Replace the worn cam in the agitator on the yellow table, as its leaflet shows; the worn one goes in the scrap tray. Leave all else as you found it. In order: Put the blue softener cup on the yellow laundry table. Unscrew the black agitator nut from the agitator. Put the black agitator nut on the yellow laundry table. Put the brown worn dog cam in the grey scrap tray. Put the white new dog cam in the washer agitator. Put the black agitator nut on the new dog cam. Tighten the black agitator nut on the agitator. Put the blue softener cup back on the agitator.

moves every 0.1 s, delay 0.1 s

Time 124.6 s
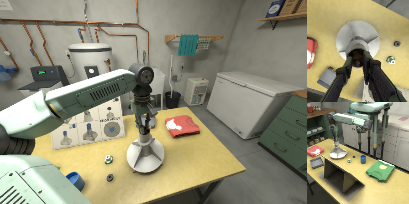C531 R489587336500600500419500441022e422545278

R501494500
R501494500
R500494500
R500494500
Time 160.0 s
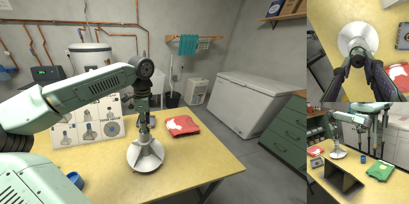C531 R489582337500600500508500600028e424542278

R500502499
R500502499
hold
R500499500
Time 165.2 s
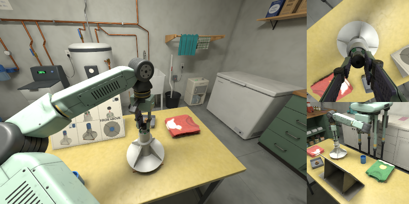C531 R489584337500600500406499535029e422551283

hold
hold
R500499499500495500500
R500498498500487500500
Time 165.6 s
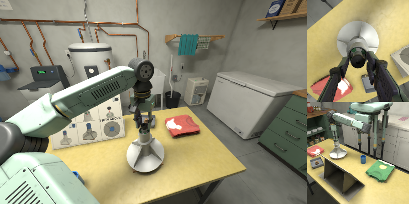C531 R489583337500600500406500535039e422551283

R500498497500474500500
R500499498500459500500e504477484
R500500499500449500500e504480486
R500500500500445500500e502489492
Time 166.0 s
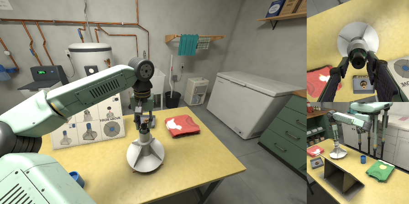C531 R489583336499600500400499501039e423546279

R500500501500445499500e500499499
R499500501500445499500e499504502
R500500500500445500500e500500499
R500500500500444500500e501498498
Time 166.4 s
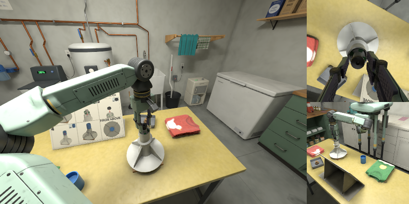C531 R489583336500600500428500431039e423543278

R500500500500444500500e500500500
R500500500500446500500e498504503
R500500500500445500500e500499500
R500500500500446500500e500499499
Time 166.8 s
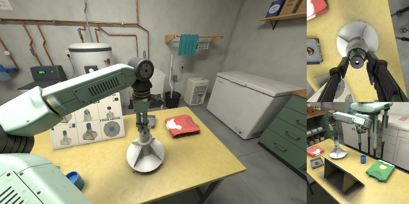C531 R489583335500600500498500400039e423543278

R499500500500445500500e500501500
R500500500500445500500e500501501
R500500500500446500500e500501501
R500500500500446500500e500499500
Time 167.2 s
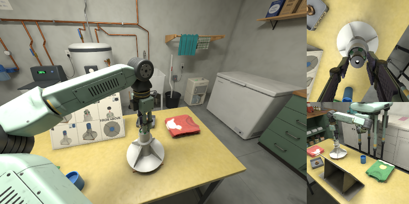C531 R489583336500600500568500427039e423543278

R500500500500445500500e501499499
R500500500500444500500e501499500
R500500500500445500500e499503503
R500500501500445500500e500498500
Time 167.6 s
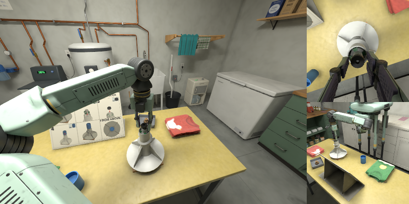C531 R490583336500600500600500495039e423543278

R500501500500444500500e501498499
R500500500500446500500e500501501
R500499500500446500500e499504503
R499500500500446500500e501499499
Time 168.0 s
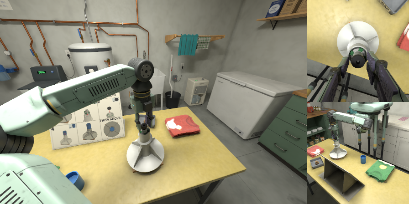C531 R489583336500600500575500566039e423543278

R500500500500452500500e501498498
R500500500500462500500e500500500
R500500500500476500500
R500501500500488500500
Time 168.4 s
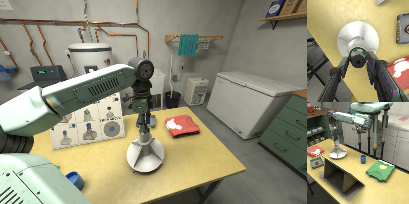C531 R489583337500600500518500598039e423543278

hold
hold
R500499500500501500485
hold
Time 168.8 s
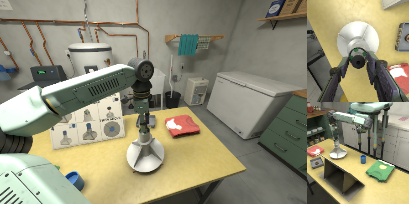C531 R489583337500600500507500600039e423542277

hold
hold
hold
hold
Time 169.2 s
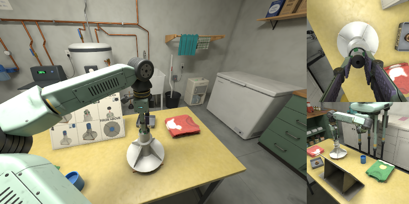C531 R489583337500600501507499600028e423542277

R500500499499500500495
R500500499499507500500
R500500499500518500500
R500500499500534500500e496521514
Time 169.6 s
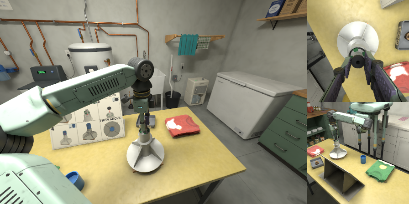C531 R489583337500600500513500599028e423543277

R500500499499549500500
R500500500499557500500e497519513
R500501499500558500500e499511508
R500501499500558500500e499505504
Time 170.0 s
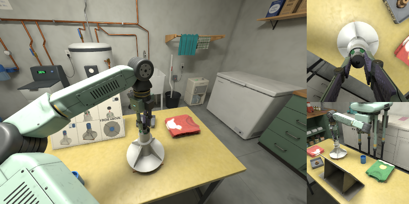C531 R489583337500600500573500569028e422550283

R500501499499559500500e500500500
R500501499499559500500e501497498
R500501499500558500500e500503501
R500501499500558500500e500502502
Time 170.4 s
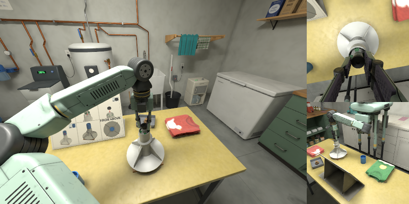C531 R489583336500600501600500493028e422551283

R500501499499559500500e500500501
R500501499499559500500e501499500
R500501499500559500500e501499500
R501501499500560500500e501497498
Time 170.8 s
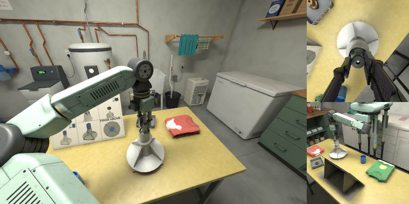C531 R489583336501600500562500422028e422552283

R501501499500560501500e500501502
R501501499500559501500e500503503
R500501499500559500500e500499500
R500501499499559500500e500497497
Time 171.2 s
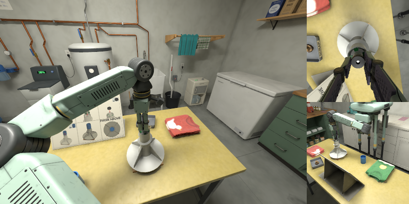C531 R489583336500600500483500402028e422552284

R500501499499558500500e500502501
R500501499500559500500e500502501
R500501499500558500500e500500499
R500501499500558500500e500499499
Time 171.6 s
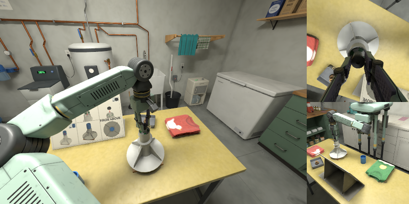C531 R489583336500600500416500446028e422552284

R500501499499560500500e500500500
R500501499500552500500e500504503
R500501499500541500500e500500500
R500501499500525500500e500496497
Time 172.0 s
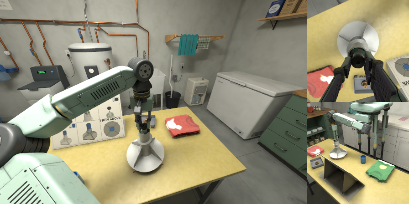C531 R488583336500600500402500519028e422552284

R500501499500512500500
hold
hold
R500500500500500500500
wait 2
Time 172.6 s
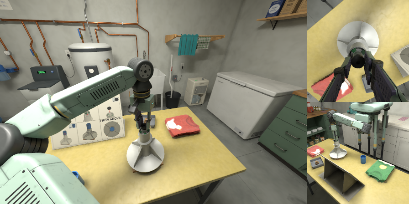C531 R488583336500600500406500535028e422551283

hold
R500500500500500500515
R500500500500500500511
hold
hold
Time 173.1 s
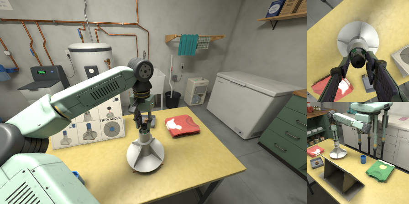C531 R488583336500600500406500535040e422552283

R500500500500498500500
R500500499499489500500
R500501499499477500500
R500501499500462500500
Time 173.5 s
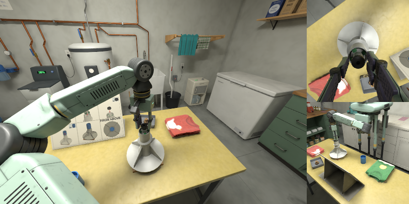C531 R488583336500600500403500526039e422551283

R500500500500449500500
R499499500500442500500e504481487
R500499500500442500500e502494496
R500500500500442500500e500501500
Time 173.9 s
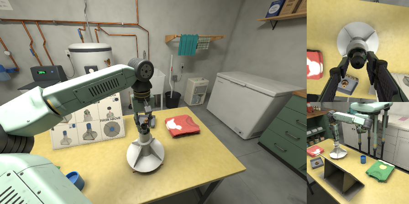C531 R488583336500600500410500456039e423543278

R500500500500442500500e500500500
R500500500500440500500e500499500
R500500500500441500500e499502502
R500500500500441500500e499502502
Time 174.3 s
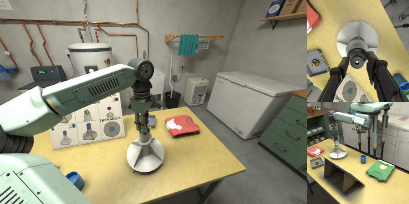C531 R489583336500600499472500404039e423543278

R500500500500442500500e500500499
R500500500500442500500e501499499
R500500500500442500500e500502501
R500500500500440500500e500502502
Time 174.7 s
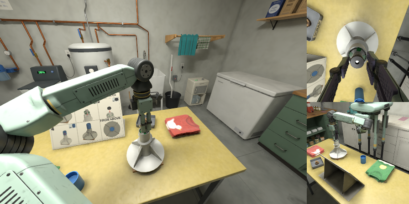C531 R489583336500600500551499414039e423543278

R500500500500440500500e500500500
R500500500500441500500e500499500
R500500500500441500500e500502501
R500501500500440500500e500502502
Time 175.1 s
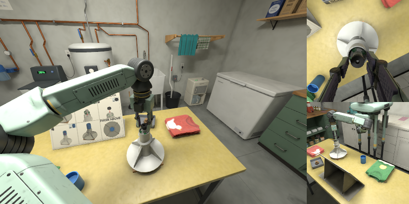C531 R490583336501600500598499480039e423543278

R500501500500441500500e500500500
R500500500500441500500e500499500
R500500500500441500500e501498499
R500500500500441500500e502496498
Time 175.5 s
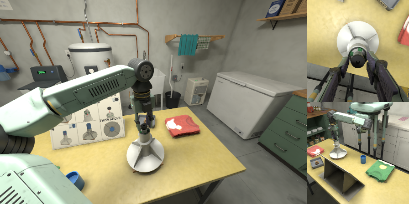C531 R489584336500600500581500559039e423544278

R500500500500442500500e501497499
R500500500500452500500e501498500
R500500500500463500500e500504503
R500500500500479500500
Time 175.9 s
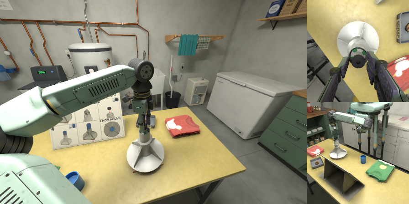C531 R489584337500600500520500598039e423543277

hold
hold
hold
R500500500500500500485
